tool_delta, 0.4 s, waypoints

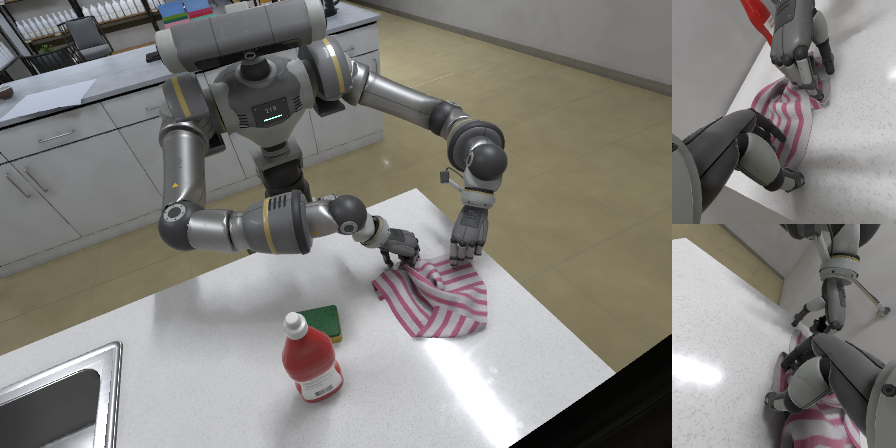R 61 580 474, 4 100 0, 99 -4 10, 24, tips 13 14 104, 12 65 106, 5 37 62, -9 34 56, -18 33 50. L 182 580 476, -1 100 -3, 48 3 88, 30, tips 12 -10 104, 13 -69 105, 5 -36 63, -9 -34 55, -18 -33 50. Camera 1502, -10 68 72, 99 15 0

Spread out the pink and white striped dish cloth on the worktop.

R500500503500500500492t500507500i501492499m500500499r500500499l501500499 L500501504500500500495t501495500i501504500m499499500r500500500l500500499
